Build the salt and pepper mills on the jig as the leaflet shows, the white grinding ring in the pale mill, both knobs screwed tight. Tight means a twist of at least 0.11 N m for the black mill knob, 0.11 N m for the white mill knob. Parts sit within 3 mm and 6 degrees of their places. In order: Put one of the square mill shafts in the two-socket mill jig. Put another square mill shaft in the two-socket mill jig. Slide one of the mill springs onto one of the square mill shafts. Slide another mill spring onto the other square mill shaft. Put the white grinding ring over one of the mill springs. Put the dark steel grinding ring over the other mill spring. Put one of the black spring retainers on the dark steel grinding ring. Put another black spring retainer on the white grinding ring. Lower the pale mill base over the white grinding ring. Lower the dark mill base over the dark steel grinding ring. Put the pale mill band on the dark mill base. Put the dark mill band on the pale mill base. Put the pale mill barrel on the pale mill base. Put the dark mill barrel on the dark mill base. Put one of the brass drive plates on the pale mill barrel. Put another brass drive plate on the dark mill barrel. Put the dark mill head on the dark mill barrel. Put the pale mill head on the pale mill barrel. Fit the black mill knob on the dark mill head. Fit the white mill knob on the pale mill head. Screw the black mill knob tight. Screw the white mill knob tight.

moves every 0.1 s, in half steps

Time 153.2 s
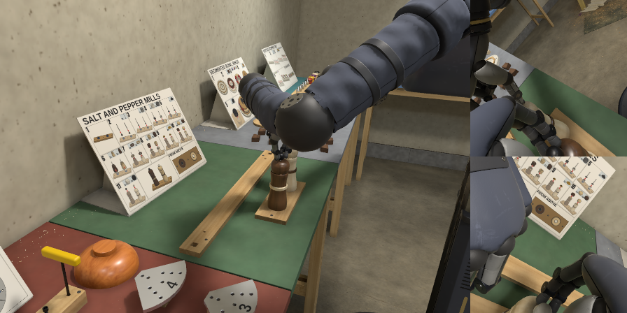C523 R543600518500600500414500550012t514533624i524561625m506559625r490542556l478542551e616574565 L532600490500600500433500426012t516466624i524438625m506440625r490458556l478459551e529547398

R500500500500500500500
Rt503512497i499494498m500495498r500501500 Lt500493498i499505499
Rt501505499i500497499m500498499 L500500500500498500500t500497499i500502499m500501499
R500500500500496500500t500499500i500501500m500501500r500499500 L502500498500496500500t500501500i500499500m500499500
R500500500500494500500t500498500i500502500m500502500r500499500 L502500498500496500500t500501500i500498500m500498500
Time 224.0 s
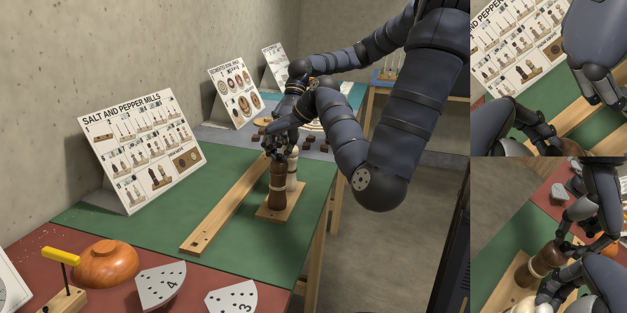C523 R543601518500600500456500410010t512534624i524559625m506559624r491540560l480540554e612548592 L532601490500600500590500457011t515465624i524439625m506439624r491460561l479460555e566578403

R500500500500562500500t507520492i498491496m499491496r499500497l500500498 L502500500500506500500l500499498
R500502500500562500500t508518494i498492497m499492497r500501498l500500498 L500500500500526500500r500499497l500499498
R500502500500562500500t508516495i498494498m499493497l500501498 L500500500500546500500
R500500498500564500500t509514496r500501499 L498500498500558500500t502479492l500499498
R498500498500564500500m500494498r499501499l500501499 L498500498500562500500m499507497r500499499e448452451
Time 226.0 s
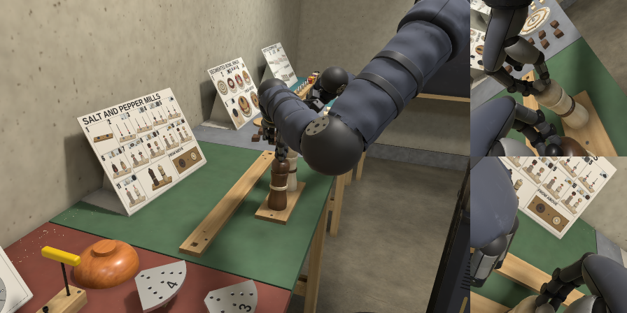C523 R543601518500600500413500550010t513534623i524558624m506560625r490543556l478541551e618576562 L532601490500600500478500403009t519464624i525438625m506442624r489457556l478458551e539554389

Rt511521492
hold
Rt511520493i498492497m499489495
hold
Rt510519493i498493497m499490496
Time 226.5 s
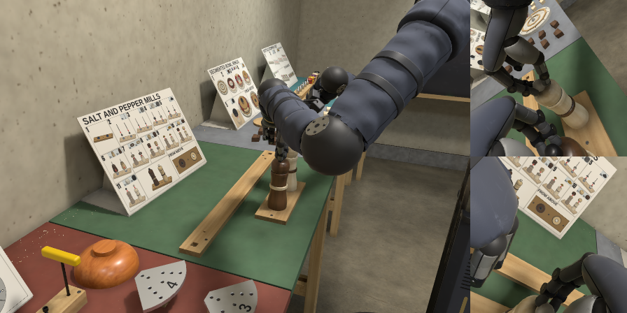C523 R543601518500600500413500550010t514534624i524558625m506560625r490543556l478541551e618576562 L532601490500600500478500403009t518464624i525438625m506442624r489457556l478458551e539554390

hold
Rt510518493
hold
Rt510519493i498492497
hold
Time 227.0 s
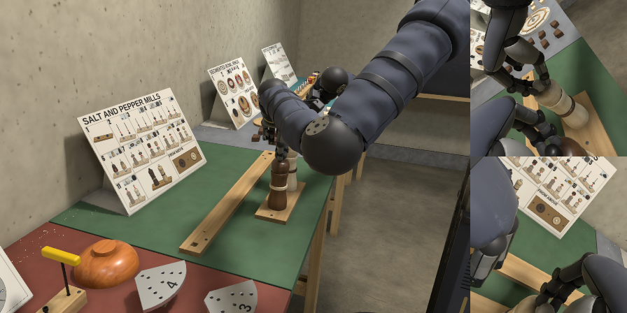C523 R543601518500600500413500550010t515534624i524558624m505560625r490543556l478541551e618576562 L532601490500600500478500403009t517464624i525438625m506441624r489457556l478458551e539554390

hold
hold
hold
hold
Lm501504498
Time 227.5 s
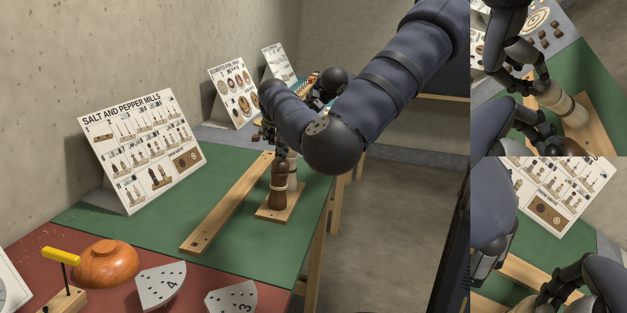C523 R543601518500600500413500550010t515534624i524558624m505560625r490543556l478541551e618576562 L532601490500600500478500403009t516464623i525438625m506441624r489457556l478458551e539554390

hold
hold
hold
hold
hold
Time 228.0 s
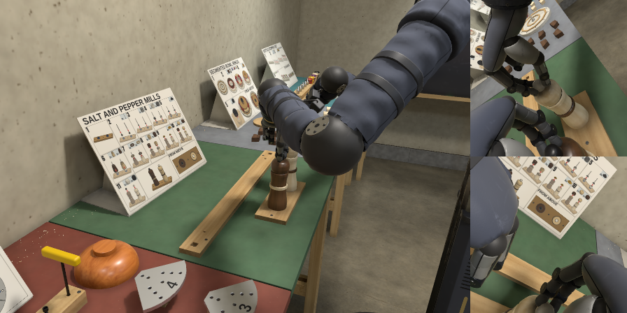C523 R543601518500600500413500550010t515534624i524558624m505560625r490543556l478541551e618576562 L532601490500600500478500403009t516464624i525439625m506441624r489457556l478458551e539554390

hold
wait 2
Lt495484494m500504499
Lt496492497i498506498m500502499
Lt500500499i500499500m500499500
Lt500501500i500498500m500498500
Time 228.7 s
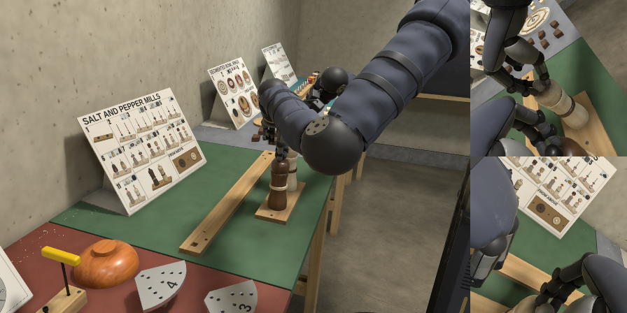C523 R543601518500600500413500550010t515534624i524558624m505560625r490543556l478541551e618576562 L532601490500600500478500403010t515465624i525439625m506441624r489457556l478458551e539554390

Lt500502500i500497500m500497500
Lt499503500i500497500m500496500
Lt499508500i500494500m500492501r500502502l500501502
Lt499508500i499495500m501492501r500501504l500501503
Li499497500m500496501r500502507l501502506
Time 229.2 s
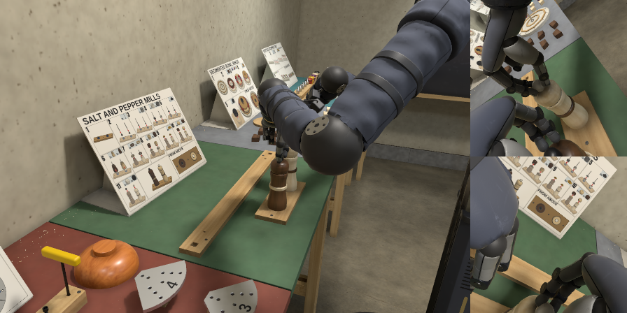C523 R543601518500600500413500550010t515534624i524558624m505560625r490543556l478541551e618576562 L532601490500600500477500403026t515473624i525431625m506432625r490458558l478459553e538554390

Lt500503501l501501504
Lr500500503l500500503
Lr500500502l500500502
Lr500500502
L500488500r500501503
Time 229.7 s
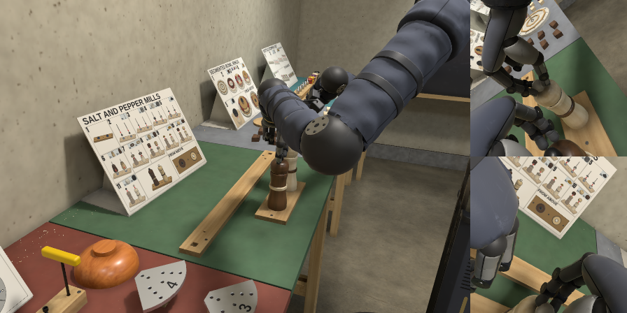C523 R543601518500600500413500550010t515534624i524558624m505560625r490543556l478541551e618576562 L532601490500600500477500403030t515476625i524431625m506431625r490459564l478460558e538554390

L500470500r500500502l501500501
L493462489500490500500r500500501
L483468474500474500500m500499500
L477476461500466500500l500501501
L472482454500464500500
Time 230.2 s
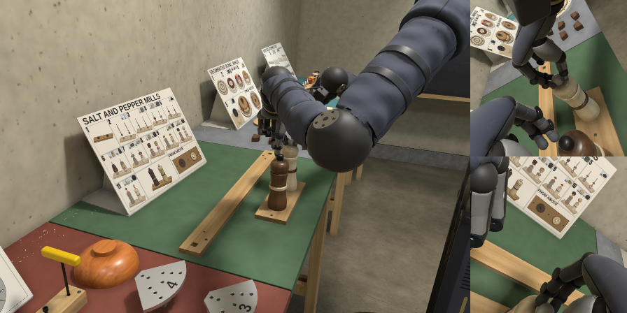C523 R543601518500600500413500550010t515534624i524558624m505559625r490543556l478541551e618576562 L528593484500600500496500400031t515476625i524431625m506430625r490459566l479461559e539549383

L470484454500462500500
L470486454498462500500
L470486454498464500500
L470486454500464500500
L472490456500468500500
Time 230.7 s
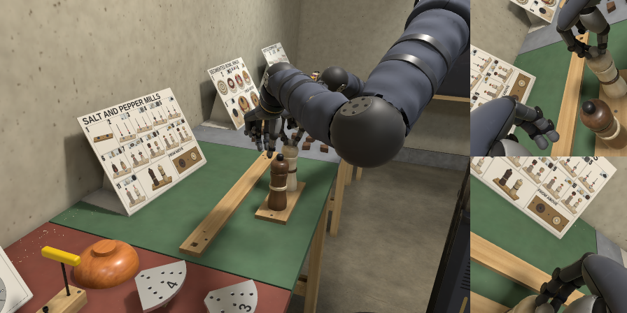C523 R543601518500600500413500550010t515534624i524558624m505559625r490543556l478541551e618576562 L521589472500600500527500404031t515476625i524431625m506430625r490459566l478461560e545542371

L477494463500474500500
L483498476500484500500
Rt508519493m500490495 L493500491
hold
hold
Rt507518494 L500500500
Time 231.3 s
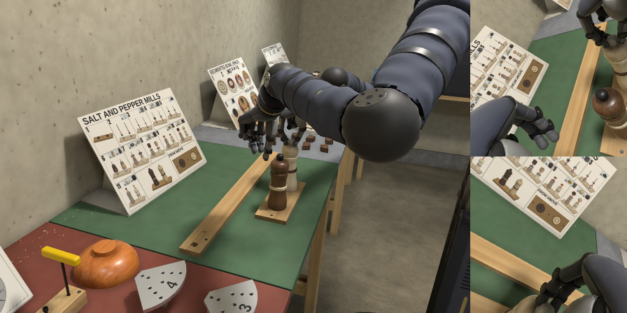C523 R543601518500600500413500550010t515534624i524558624m505559624r490543556l478541551e618576562 L517588466500600500540500408031t515476625i524431625m506430625r490459566l478461560e547538367

Rt504509497i499496499m500495498
Rt500499500i500501500m500501500
Rt500499500i500502500m500502500
Rt501498500i500503500m500503500
Rt501497500i500504500m500504500
Rt501494500i500506500m500505500r500498502l500499501
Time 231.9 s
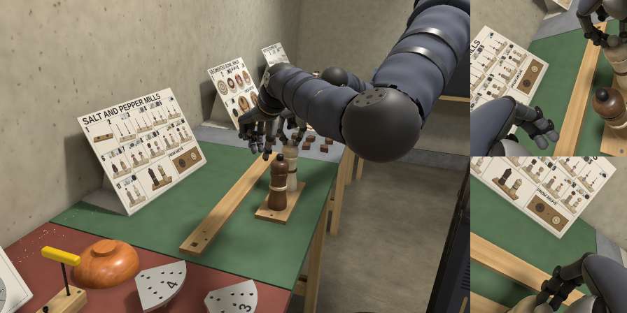C523 R543601519500600500414500550017t515530624i524562625m505563625r490543556l478541551e618576562 L517588466500600500539500408031t515476625i524431625m506430625r490459566l478461560e547538367

Rt500494500i500506500r500499504l500499503
Rt500497500m501503500r500497505l501498506
Ri499502501m501502501r500499506l500500504
Rl500500502
R500500500500472500500r500501503l500500502
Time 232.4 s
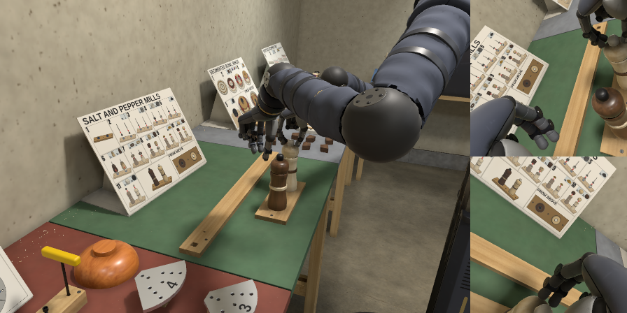C523 R543601518500600500412500548028t515526624i523568626m506568625r490540563l478540556e618576562 L517588466500600500539500408031t515476625i524431625m506430625r490459566l478461560e547538367

R500500500500426500500r500500502
R500500502498398500500r500500502
R502500502498390500500l500500502e510426604
R502500502498390500500r500500501
R500498500498392500500
